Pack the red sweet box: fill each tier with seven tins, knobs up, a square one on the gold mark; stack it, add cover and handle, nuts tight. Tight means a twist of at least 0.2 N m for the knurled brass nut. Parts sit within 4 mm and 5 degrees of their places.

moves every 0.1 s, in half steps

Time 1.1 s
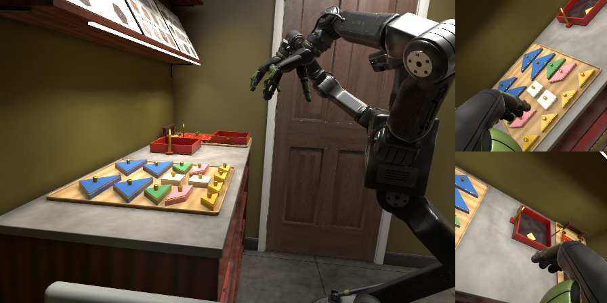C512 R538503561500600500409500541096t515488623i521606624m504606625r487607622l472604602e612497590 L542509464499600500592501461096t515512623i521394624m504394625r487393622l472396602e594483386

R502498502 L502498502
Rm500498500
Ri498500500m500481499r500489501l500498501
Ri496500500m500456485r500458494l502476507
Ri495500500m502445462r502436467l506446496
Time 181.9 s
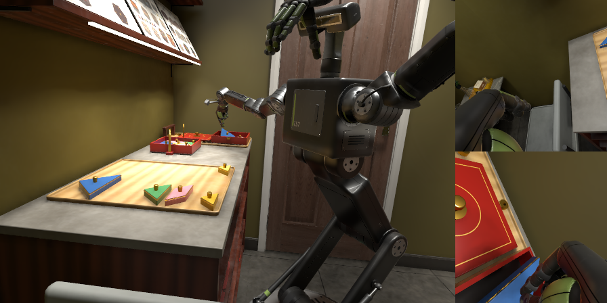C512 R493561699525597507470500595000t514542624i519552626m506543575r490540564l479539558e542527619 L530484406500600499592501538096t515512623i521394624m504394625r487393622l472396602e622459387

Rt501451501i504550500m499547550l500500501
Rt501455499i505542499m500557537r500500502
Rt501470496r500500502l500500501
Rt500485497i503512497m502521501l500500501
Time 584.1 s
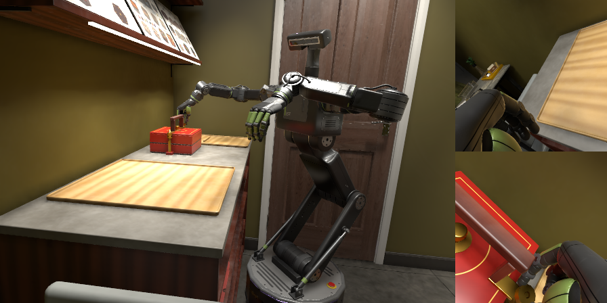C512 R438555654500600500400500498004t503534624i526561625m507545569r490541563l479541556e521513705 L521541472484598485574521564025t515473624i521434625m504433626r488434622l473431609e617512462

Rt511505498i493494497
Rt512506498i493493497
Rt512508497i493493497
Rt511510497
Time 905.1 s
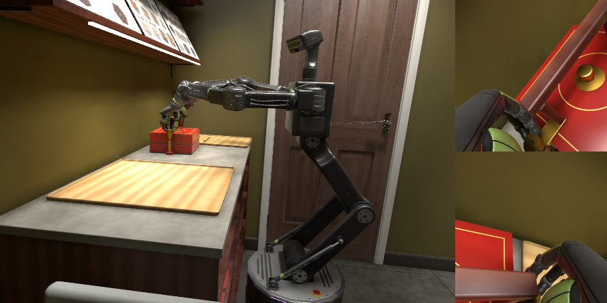C512 R434556654500600499417500555013t514532623i524559624m499562624r490543556l478542551e522499681 L431556597499600500591500458017t515468624i522438625m506436625r490457556l478458551e506513530

hold
Rt503525490i498492497m506481490
Rt501512496i499497499m504490496
Rt500499500i500501500m499500500
Rt500498500i500502500m498502500
Rt500496500i500504500m498504500
Rt500491500i500511500m500509500r500498502l500499501
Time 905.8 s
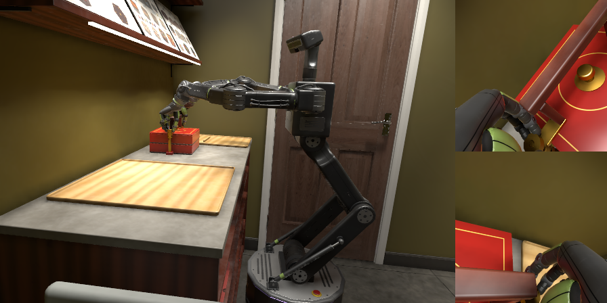C512 R434556654500600499417500556019t514529624i524562624m498565625r490543556l478542551e522499681 L431556597499600499591500458017t515469624i522438625m506436625r490457556l478458551e506513530

Rt500491500i500512500m504510500r500498506l501498505
Rt501494501i500508501m506505501r500500505l500499504
Rr500500504l500500504
R504498501502496500500m504499500l501499504
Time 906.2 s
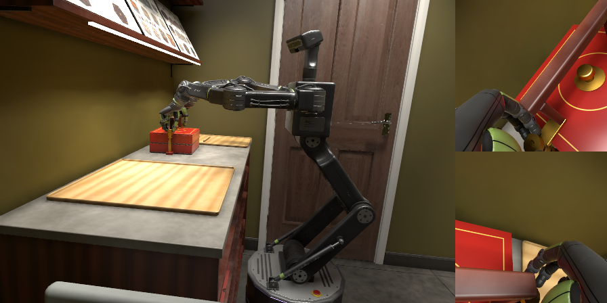C512 R434556654500600499417500556037t515521624i524573625m502574625r490541561l478540555e522499681 L431556597499600499591500458017t515469624i522438625m506436625r490457556l478458551e506513530

R505498507502488500500m503499500r500500502l501499504
R505498507500478500500r500500502l501499503
R505498503500472500500r500500502
R504498499500468500500r500500502l500500501
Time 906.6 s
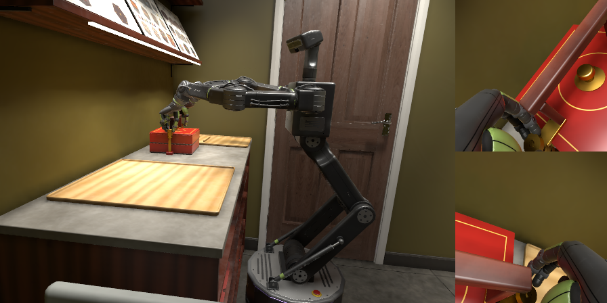C512 R435556656500600500410500543037t515521625i524573625m506572625r490541564l479539559e524500685 L431556597499600499591500458017t515469624i522438625m506436625r490457556l478458551e506513530

R502496498500466500500r500500502
R502496498500466500500
R504496497500466500500r500499501
R504496499500466502500
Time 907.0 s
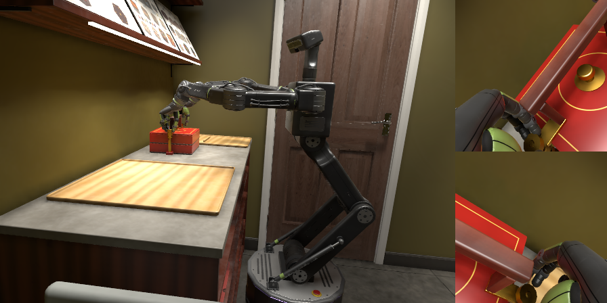C512 R435556655500600500402500519037t515521625i524573625m506572625r490541566l479539560e526501690 L431556597499600499591500458017t515469624i522438625m506436625r490457556l478458551e506513530

R504498499500464502500e506508513
R504498497500464500500e506508509
R502496498498466500500e501512506
R502496498498468500500 Lt498471487i499515494
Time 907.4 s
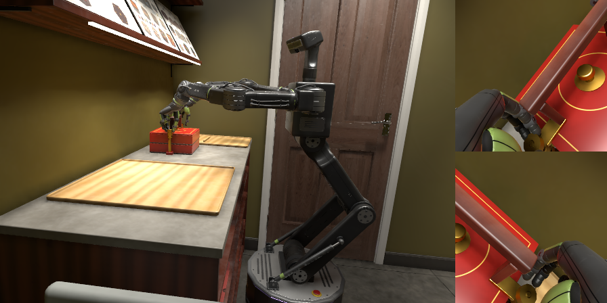C512 R435556655500600500400500493037t515521625i524573625m506572625r490540566l479539560e528503693 L431556597499600499591500458017t515469624i522438625m506436625r490457556l478458551e506513530

R504498497500470500500
R504496497500470500500
R504498499500472500500
R502498500500482500500
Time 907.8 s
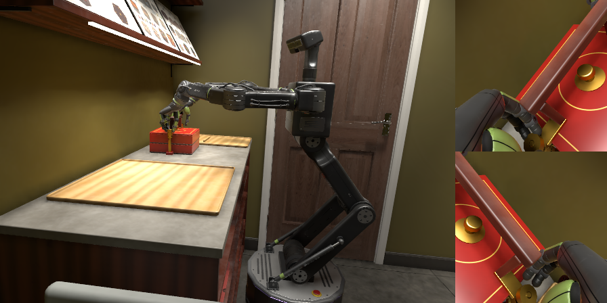C512 R435556655500600500404500471037t515521625i524573625m506572625r490540566l479539560e528506694 L430556596499600499591500458017t515468624i524438625m506436625r490457556l478458551e506513530

hold
hold
hold
Rt500506500i500495500m500495500
hold
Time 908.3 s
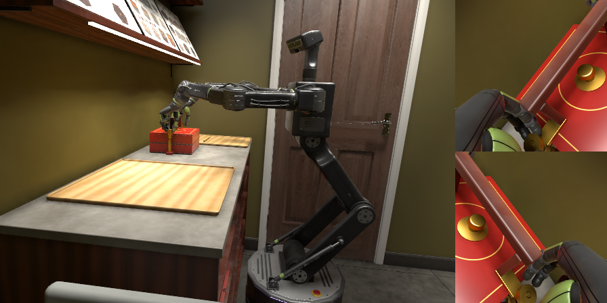C512 R435556655500600500405500468035t515522625i524572625m506571626r490540566l479539560e528506694 L431556596499600499591500458017t515468624i524438625m506436625r490457556l478458551e506513530

Rt500506500i500495500m500495500
Rt500505500i500495500m500494500
Rt500505500i500495500m500495500
Rt500502500i500495500m500494500
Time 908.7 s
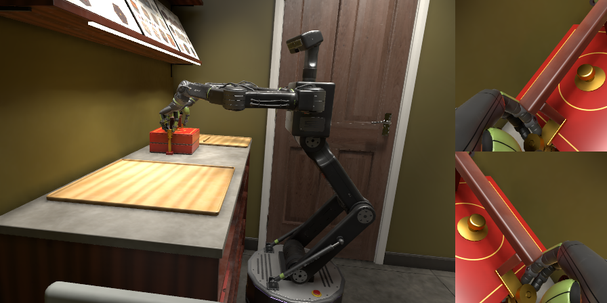C512 R435556655500600500405500468022t515528625i524565626m506565626r490540566l479539560e528506694 L431556596499600499591500458017t515468624i524438625m506436625r490457556l478458551e506513530

Rt500500499i500494500m500499500
Rt500511497i499495499m500495498
Rt502525491i498490496m500489494r500500497l500500498
Rt503533487i497487494m499485492l501500497
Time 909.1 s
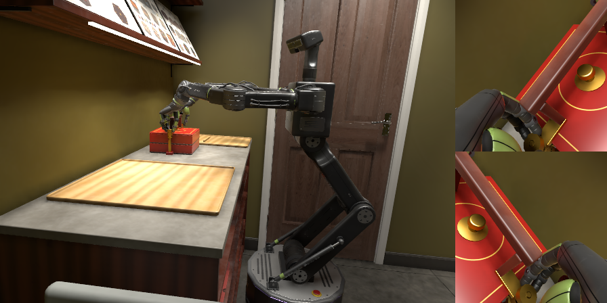C512 R435556655500600500405500468018t515530624i524562625m506563625r490540564l478539559e528506693 L431556596499600499591500458017t515468624i524438625m506436625r490457556l478458551e506513530

Rt503527490i498489495m499487494r500500497
Rr500500497l501501497
Rt502527490i498488496
Rr500500497l500500498
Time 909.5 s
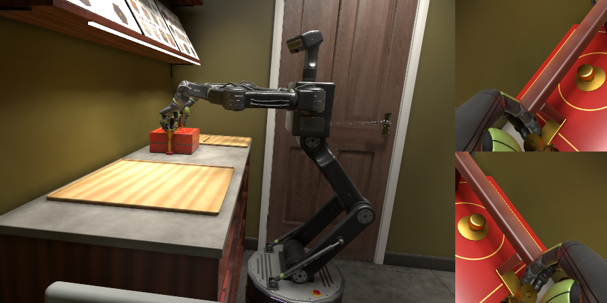C512 R435556655500600500405500468017t516530624i524562625m505563625r490540561l479540555e528507694 L431556596499600499591500458017t515468624i524438625m506436625r490457556l478458551e506513530

Rt502528490i498487496r500501497l500500498
Rt502528489m500487494l500500498
Rt503530488i497486495m500486494r500501497l500501498
Rt503533486i496484494m500484493l500501498
Rt503535484i496483493m500483492r500501498
Rl500501499
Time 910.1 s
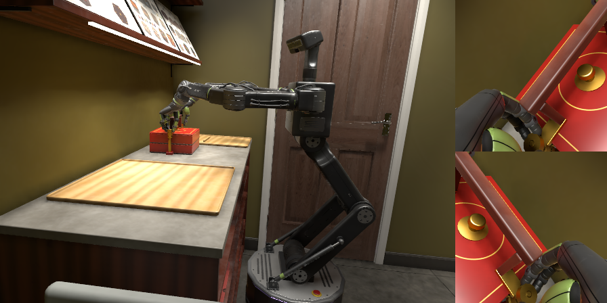C512 R435556655500600500405500468017t516531624i523563625m505562625r490542556l478541551e528507694 L431556596499600499591500458017t515468624i524438625m506436625r490457556l478458551e506513530

Rr500501499l500501499
Rr500502499
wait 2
R504496497500506502500
R504496497500512502500
R502496498500516500500
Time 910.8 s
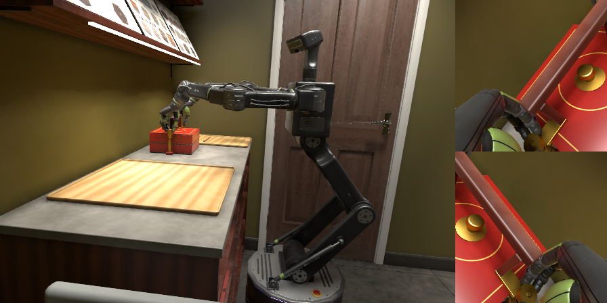C512 R435556655500600500404499472017t515531624i523562625m506562625r490543556l478542551e528506694 L431556596499600499591500458017t515468624i524438625m506436625r490457556l478458551e506513530

R502496498500516500500
R502496498500510500500
hold
hold
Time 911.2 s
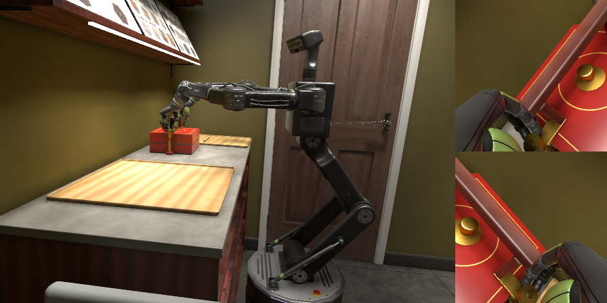C512 R435556655500600499402500480016t513531624i523562625m506563625r490543556l478542551e528505694 L431556596499600499591500458017t515468624i524438625m506436625r490457556l478458551e506513530

R502496500500508500500
R502496500500514500500
R502496500502516502500
R502496500502516502500t508535484
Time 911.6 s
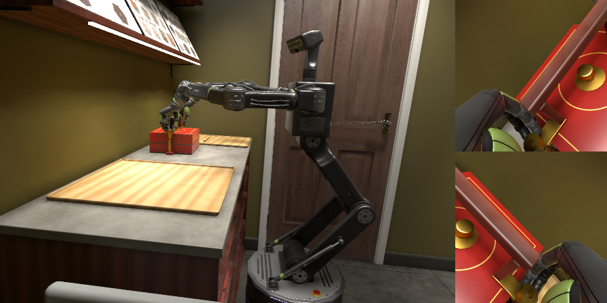C512 R435556655500600500401500487016t512531624i524562625m506563625r490543556l478542551e528504693 L431556596499600499591500458017t515468624i524438625m506436625r490457556l478458551e506513530

R502496500500512500500
hold
hold
R502496502500508500500t511535484
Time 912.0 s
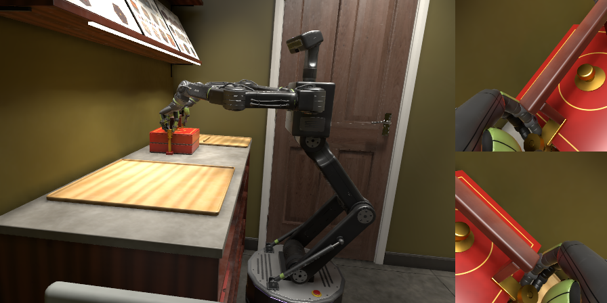C512 R435556655500600500400500492016t511531624i524562625m506563625r490543556l478542551e528504693 L431556596499600499591500458017t515468624i524438625m506436625r490457556l478458551e506513530

R502496502502514500500
R502496500502516500500e494488487
R502496500500516500500
R502496502500512500500
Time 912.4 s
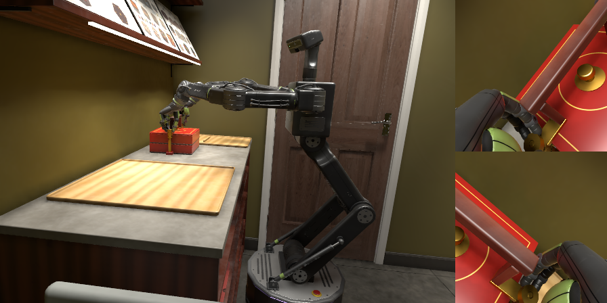C512 R435556655500600500400500501016t510531624i524561624m506563625r490543556l478542551e527502692 L430556596499600499591500458017t515468624i524438625m506436625r490457556l478458551e506513530

Rt514535484
hold
hold
R502496502500510500500t515535484m499481491
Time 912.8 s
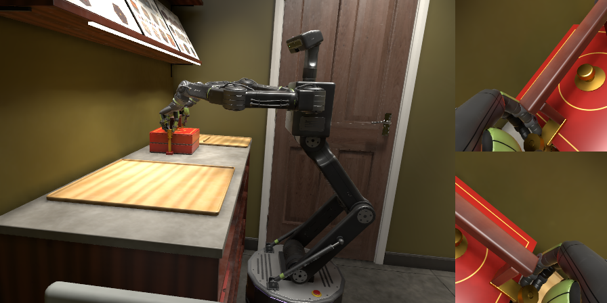C512 R435556655500600500400500503016t510531624i524561624m506564625r490543556l478542551e527502692 L431556596499600499591500458017t515468624i524438625m506436625r490457556l478458551e506513530

R502496502500516500500
R502496502502518500500t516535483
R502496502502518500500 Lt499471488i497516494m500515494
hold
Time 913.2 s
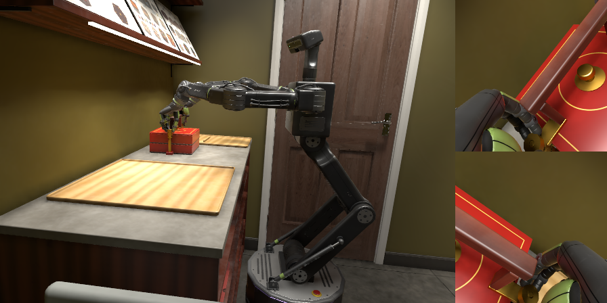C512 R435556655500600500401500515016t510532624i524561625m505563625r490543556l478542551e527501690 L430556596499600499591500458017t515468624i524438625m506436625r490457556l478458551e506513530

R503496504500506502500t517535483i497484494
hold
hold
Rt516535483i496483493
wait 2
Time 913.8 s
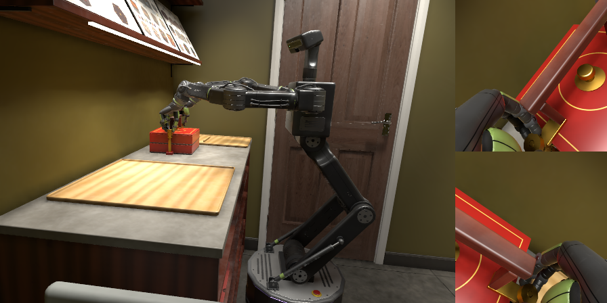C512 R435556655499600500401499515016t513532624i525561625m505563625r490543556l478542551e527501691 L431556596499600499591500458017t515468624i523438625m506435625r490457556l478458551e506513530

hold
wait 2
Rt516535482i495482492
hold
hold
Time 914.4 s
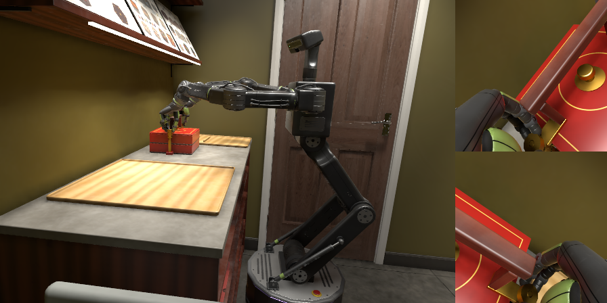C512 R435556655499600500401499515016t514532624i525562625m505563625r490543556l478542551e527501691 L431556596499600499591500458017t515468624i523438625m506435625r490457556l478458551e506513530

hold
hold
hold
hold
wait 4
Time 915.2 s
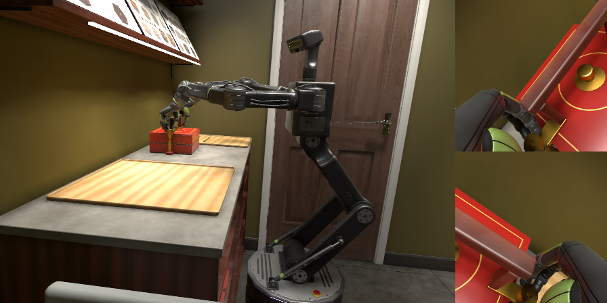C512 R435556655499600500401499515016t516531624i524562625m505563625r490543556l478542551e527501691 L430556596499600499591500458017t515469624i523438625m507435625r490457556l478458551e506513530

Lt499474490i498514495m500514494
Lt499488497i499507498m500507498
Lt500501500i500499500m500499500
Lt500502500i500497500m500497500
Rt512535483 Lt499504500i500496500m500496500
Lt499508500i500492500m500493500r500501502l500501501
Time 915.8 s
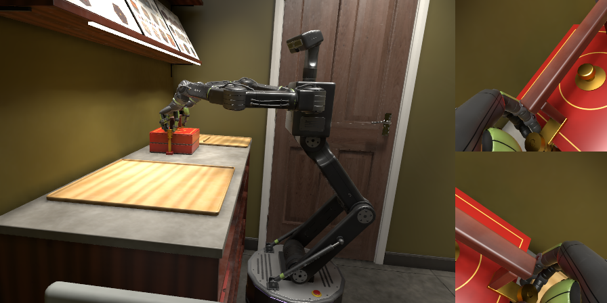C512 R435556655499600500401499515016t516531624i524562625m505563625r490543556l478542551e527501691 L431556596499600499591500458024t515472624i524434625m507432626r490457556l478458551e506513530

Lt499508500i500492500r500500504l501502505
L502498500t500505500i500496500m500498499r500501504l500502504
Lr500503504l501502504
L502498500500492500500m500501500r500503504l500501504
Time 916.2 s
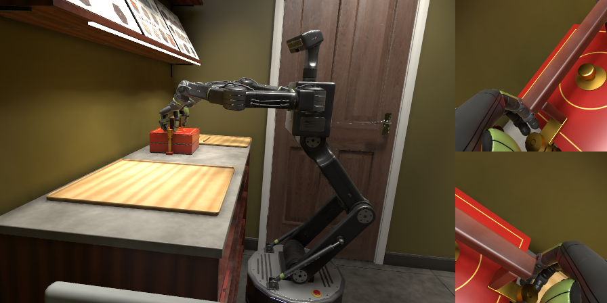C512 R435556655499600500401499515016t516531624i524562625m505563625r490543556l478542551e527501691 L430556596499600499591500458035t515478624i524428625m506428625r490459561l478461556e506513530

L502498500500480500500r500501504l501501504
L504498499500472500500t500499500r500499503l500500503
L504498499500468500500r500500502
L502496500500466502500r500500502
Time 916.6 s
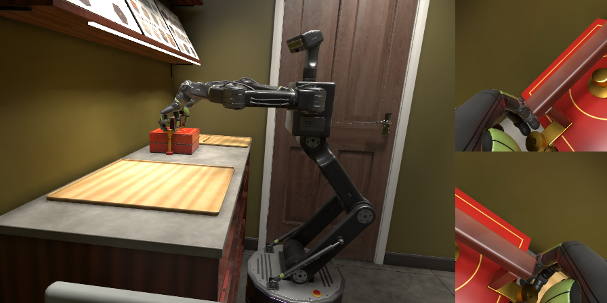C512 R435556655499600500401499515016t516531624i524562625m505563625r490543556l478542551e527501691 L430556596500600500598500478034t515478624i524428625m506428625r490460565l478461559e506512531

L502496500500466502500
L502498500500464500500
L502498500500464500500
L504498499498464500500
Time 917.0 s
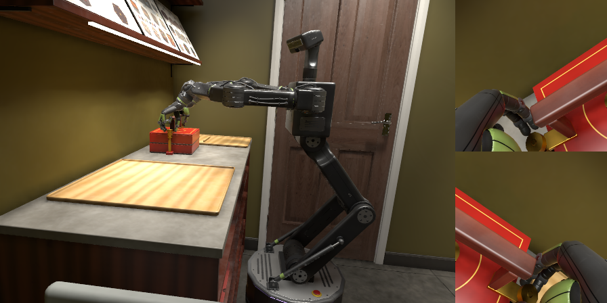C512 R435556655499600500401499515016t516531624i524562625m505563625r490543556l478542551e527501691 L430556596499600500600501505034t515477624i524428625m506428625r490460566l478461559e506511536

L504498497498466500500
L502498500500470500500e498488535
L502498500500472500500e500490533
L502496498500480500500
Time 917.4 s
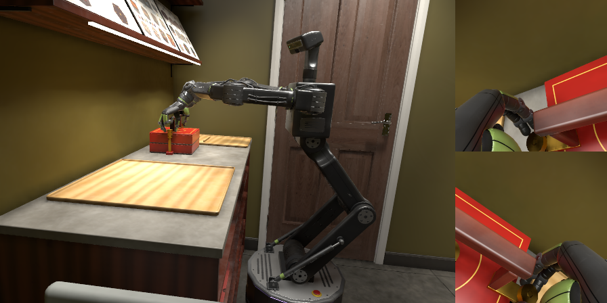C512 R435556655500600500401500515016t516531624i524562625m505563625r490543556l478542551e527501691 L430556595499600499596501527034t515477624i524428625m506428625r490460566l478461559e506509541

hold
Rt511535483i496481492
hold
L504498499500500500500
hold
Lt500496500i500504500m500505500
hold
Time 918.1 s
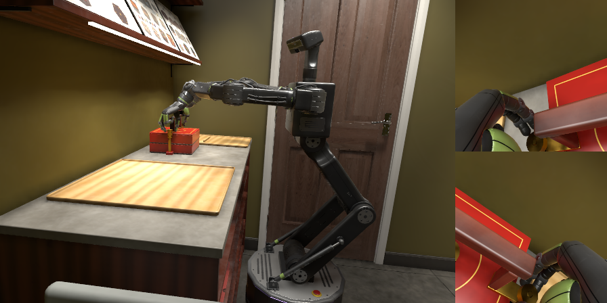C512 R435556655499600500401499515016t516531624i524562625m505563625r490543556l478542551e527501690 L430556595500600499596501529033t515477624i524429625m506429626r490460566l478461559e506509543

Lt500496500m500506500
Lt500496500i500504500m500506499
Lt500496500m500506499
Lt500496500i500504500m500501500
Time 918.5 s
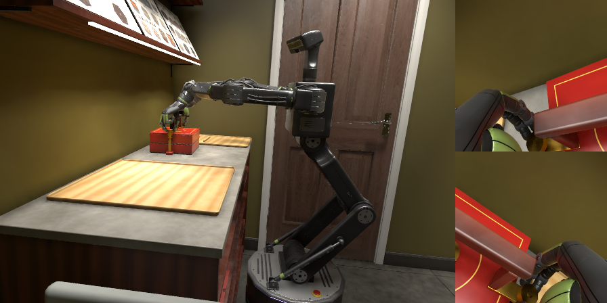C512 R435556655499600500401500515016t516531624i524562625m505563625r490543556l478542551e527501690 L430556595500600499596501529022t515472624i524434625m507436625r490460566l478461559e506509543

Rt510535484 Lt500501500i500501500
Lt501491497i499503499m500505498r500500499
Lt502478492i498510497m499512495r500500497l501500498
Lt503475491i498511496m499513494
Li499512497m499513495r500500497l501499497
Lt504474490i499513496m499514494r500500497
